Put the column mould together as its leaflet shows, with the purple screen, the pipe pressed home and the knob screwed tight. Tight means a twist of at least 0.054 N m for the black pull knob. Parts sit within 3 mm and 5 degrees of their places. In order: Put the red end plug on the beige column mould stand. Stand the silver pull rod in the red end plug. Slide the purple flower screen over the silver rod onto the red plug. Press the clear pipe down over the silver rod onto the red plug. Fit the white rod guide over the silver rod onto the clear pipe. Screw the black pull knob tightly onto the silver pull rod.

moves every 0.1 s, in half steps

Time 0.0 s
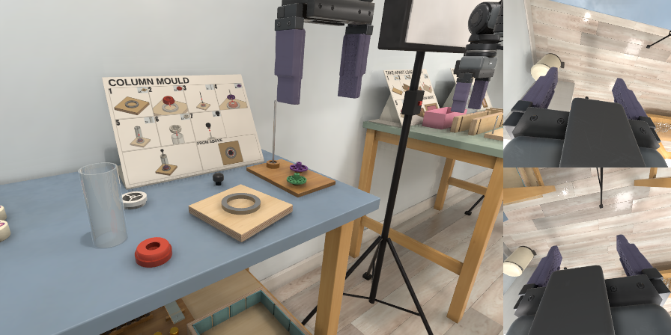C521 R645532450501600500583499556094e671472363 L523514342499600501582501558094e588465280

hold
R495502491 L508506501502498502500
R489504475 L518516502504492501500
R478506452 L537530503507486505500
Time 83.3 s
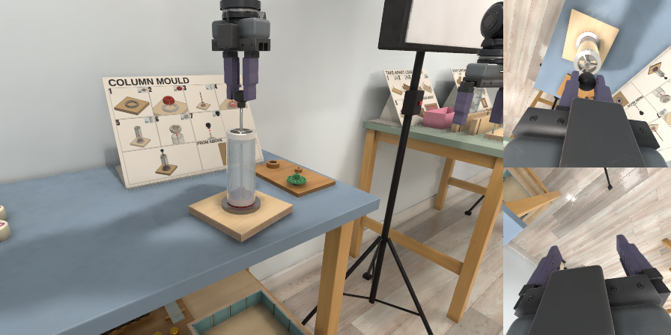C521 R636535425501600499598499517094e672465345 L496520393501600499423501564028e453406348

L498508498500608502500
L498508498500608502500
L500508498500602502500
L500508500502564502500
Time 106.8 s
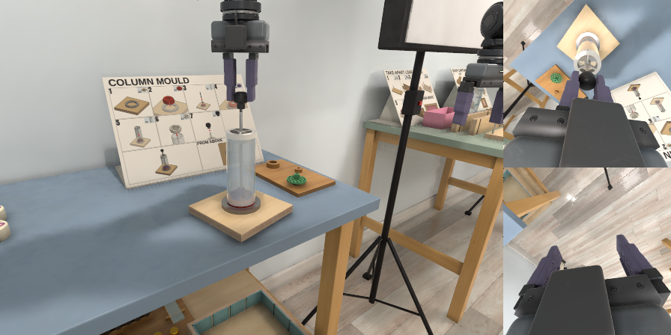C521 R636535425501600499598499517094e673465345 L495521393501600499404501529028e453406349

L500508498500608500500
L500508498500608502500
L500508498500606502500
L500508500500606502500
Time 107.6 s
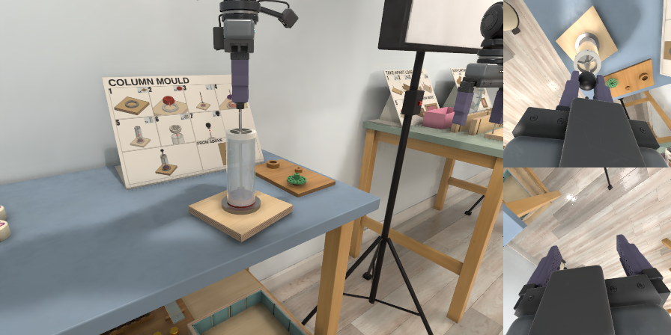C521 R636535425501600499598499517094e672465345 L496521394499600499501501600028e453406349

hold
L502508498500500500516
hold
hold
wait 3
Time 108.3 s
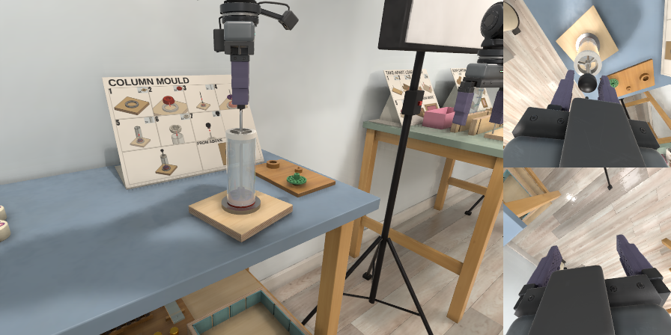C521 R636535425501600499598499517094e673465345 L496522393499600499501501600044e453407349

hold
hold
L500498500500492502500
L500494500500478502500
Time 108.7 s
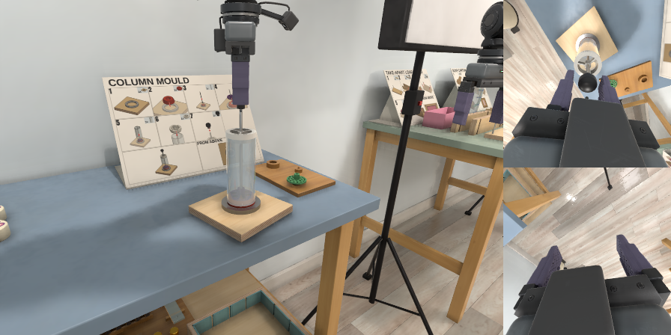C521 R636535425501600499598499517094e673465345 L496522393498600499496501600044e453407349

L502494502500452500500e497492504
L500496500500420500500
L498498502502400500500
L500500500500396500500
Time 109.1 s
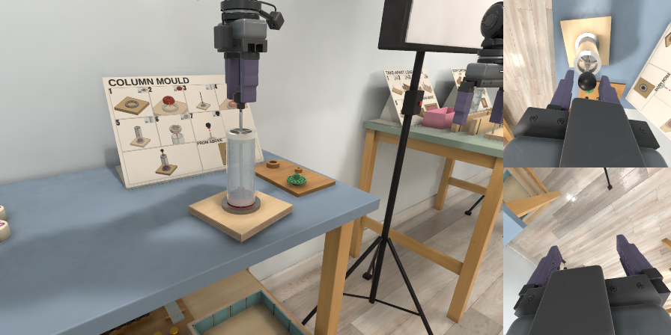C521 R636535425501600499598499517094e673465345 L496521393499600499438501579044e453406349

L500502500500394500500
L500502502500394500500
L498500498500394500500
L500500500500394500500
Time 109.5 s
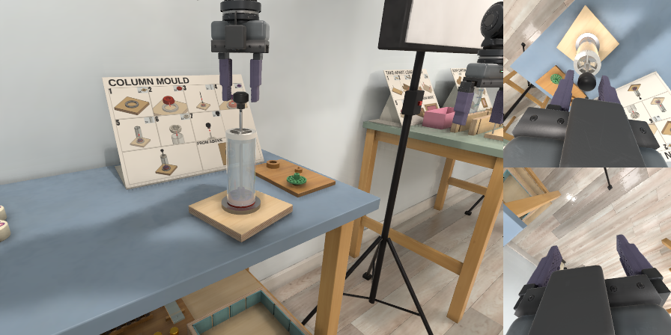C521 R636535425501600499598499517094e673465345 L495521393501600499401501510044e453406349

L500500500500394500500
L500500500500396500500
L500498500500394500500
L500500500500394500500
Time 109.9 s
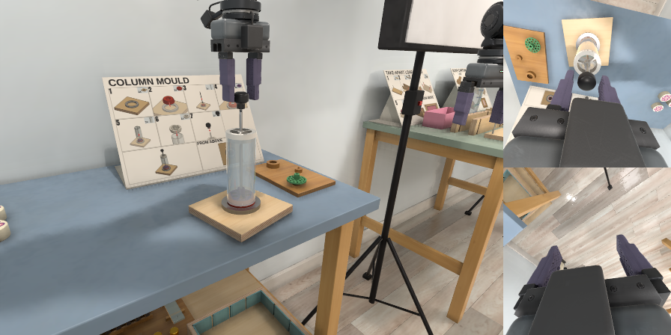C521 R636535425501600499598499517094e673465345 L495521392502600500424501435044e453406349

L500500498500394500500
L498500500500394500500
L498500500500396500500
L500500500500396500500
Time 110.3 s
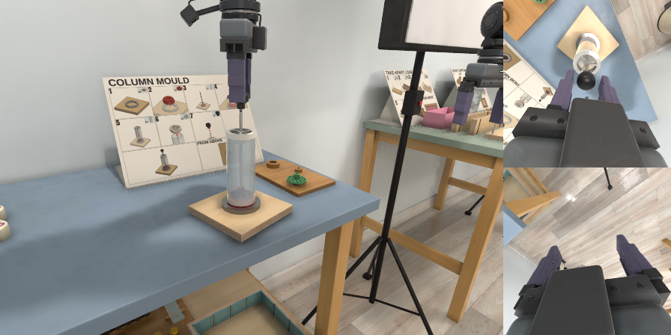C521 R636535425501600499598499517094e673465345 L496521392501600501493501400044e453406348

L502500500500394500500
L500500500500394500500
L500502500498394500500
L500500500498394500500
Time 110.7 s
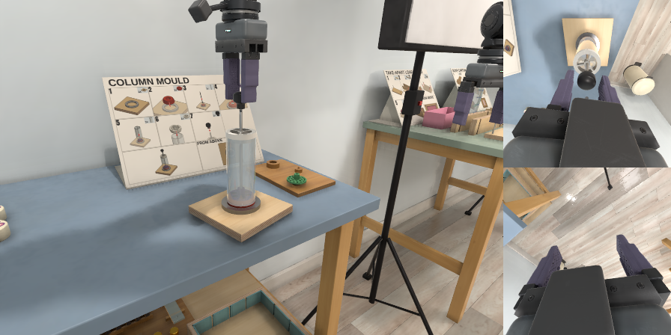C521 R636535425501600499598499517094e673465345 L496521392500600501568501426044e453407348

L500500500500394500500e499496504
L500500498500394500500
L500500502500394500500
L502500500500394500500
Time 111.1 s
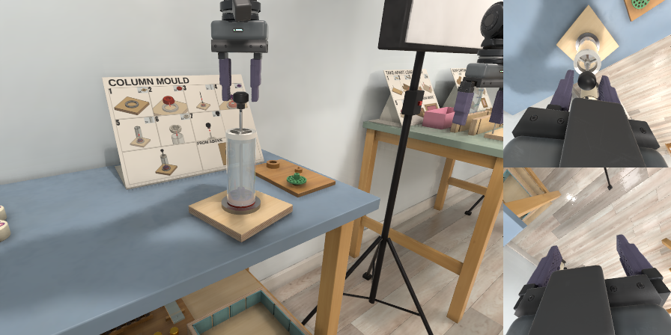C521 R636535425501600499598499517094e673465345 L497521392499600501599501488044e453407348

L500500500500394500500
L500500500500394500500
L500500500500418500500
L500500500500460500500
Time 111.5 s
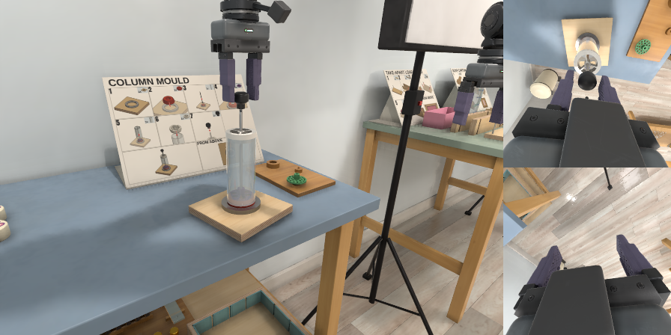C521 R636535425501600499598499517094e673465345 L497521393499600500580501560044e453407348

L500500500
hold
hold
L500500500500502500472
hold
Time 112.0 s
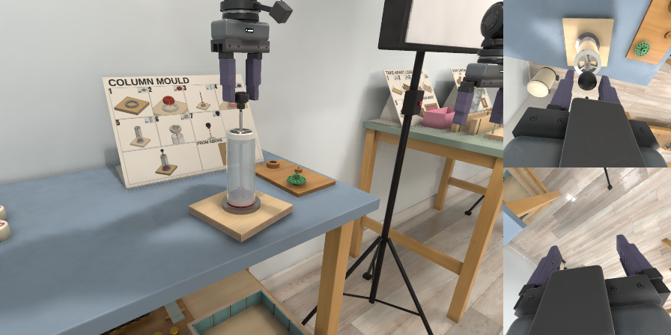C521 R636535425501600499598499517094e673465345 L497521393499600500579501561044e453407348

hold
hold
hold
hold
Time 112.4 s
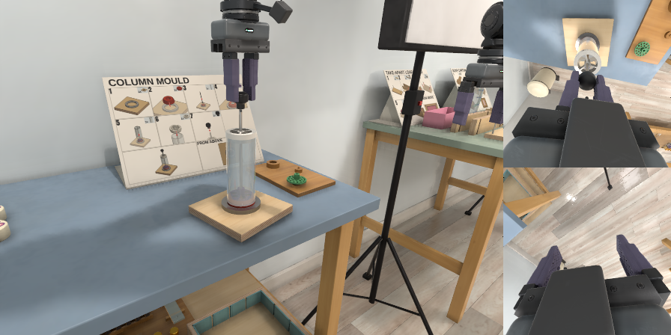C521 R636535425501600499598499517094e673465345 L497521393499600500579501561028e453407348

L500504500500508500500
L500510500500522500500
L500514500500548500500
L500514498500580500500
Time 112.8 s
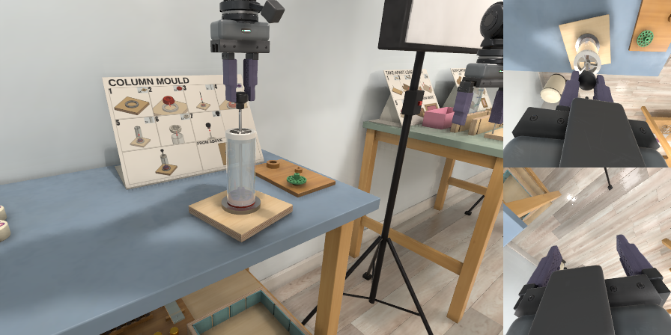C521 R636535425501600499598499517094e673465345 L496521393499600501593501538028e453407348

L502514498500600500500
L502514498500606500500
L502514498500608500500
L501514496500608500500
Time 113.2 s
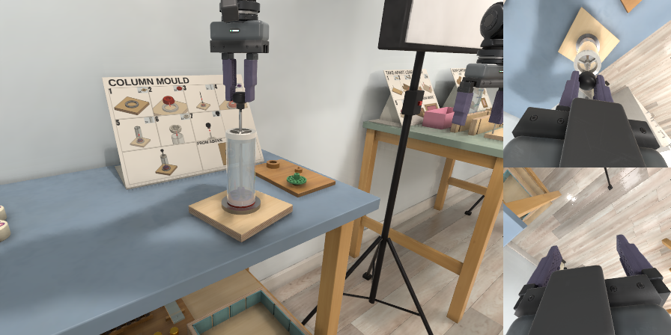C521 R636535425501600499598499517094e672465345 L496521393500600501592501460028e453407348

L501514496500606500500
L501512496500608502500
L501512496500608502500
L502512498500606502500
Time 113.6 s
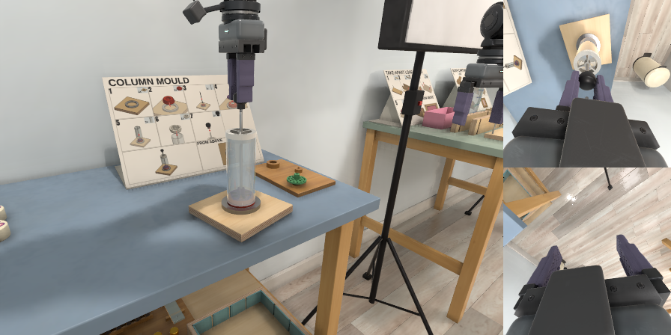C521 R636535425501600499598499517094e673465345 L496521392501600502534501406028e453407348

L502512498498606500500
L502514498498608500500
L502514498500608500500
L501514496500608500500e499500506
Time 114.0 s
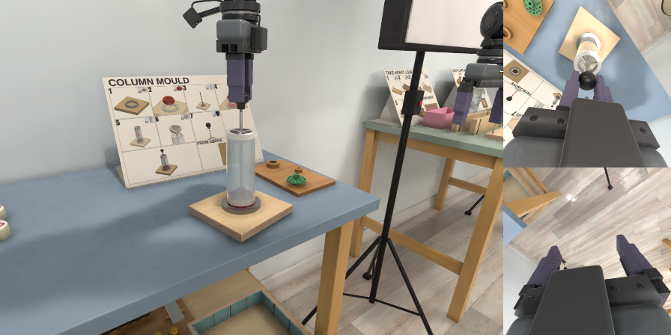C521 R636535425501600499598499517094e673465345 L495521392502600500465501406028e453407349

L501514496500608500500
L501514496500606502500
L501512496500606500500
L501512496500608500500
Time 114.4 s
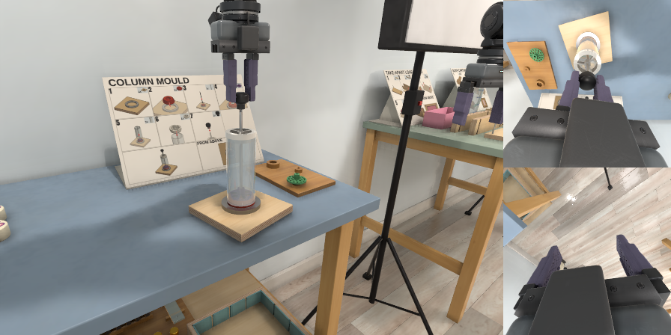C521 R636535425501600499598499517094e673465345 L495521393501600500405501469028e453406349

L501512496500608500500
L502512498500608502500
L502514498498608502500
L500514498500608502500
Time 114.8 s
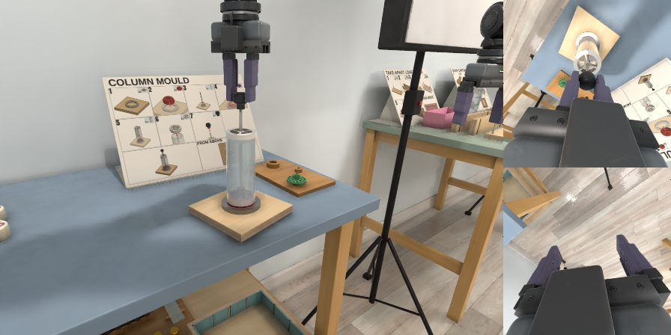C521 R636535425501600499598499517094e673465345 L495521394500600499412501548028e453406349

L500514496500608500500
L501514496500608502500
L501514496500608502500
L502514498500608500500
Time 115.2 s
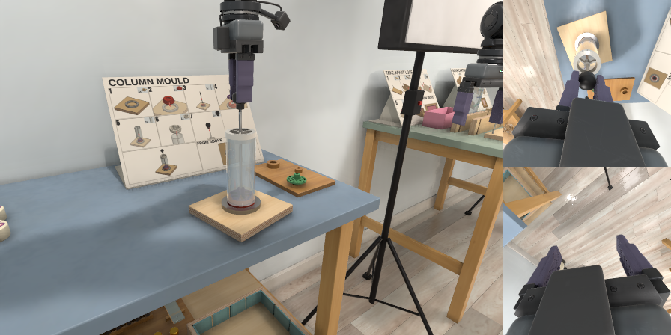C521 R636535425501600499598499517094e673465345 L496521394499600499464501593028e453406349

L500510498500584500500
L501504496500540500500
L501502496
hold
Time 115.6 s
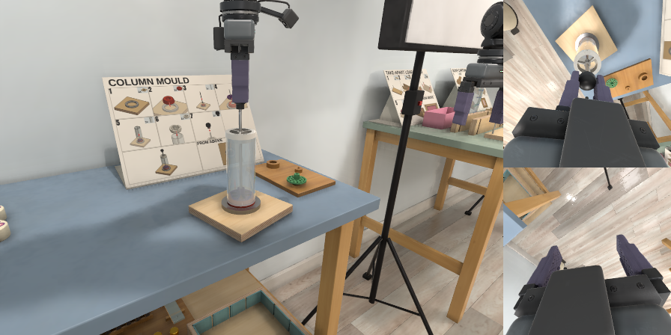C521 R636535425501600499598499517094e673465345 L496521393499600500501500600028e453406349

hold
L500502500498502500540
L500502500498502500540
L500502498500500500540
L500502498500500500540
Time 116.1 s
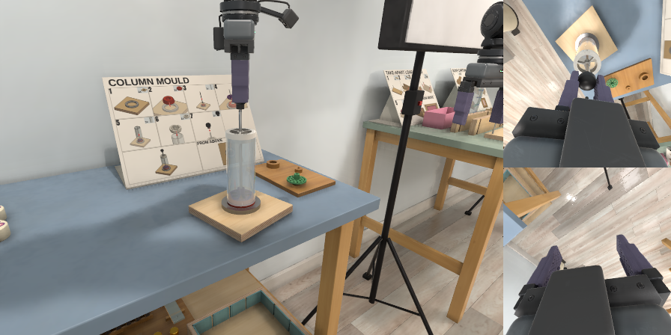C521 R636535425501600499598499517094e673465345 L496521393499600499502501600029e453406349

L500500500500500500534
hold
L500500500
hold
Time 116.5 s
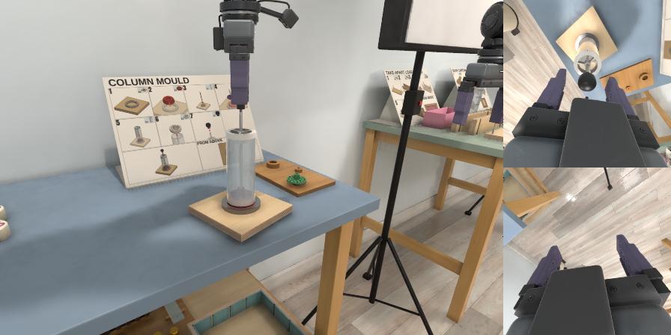C521 R636535425501600499598499517094e673465345 L496521393499600500501500600069e453405349

L500498500
L500484500
L500468500
L502452500
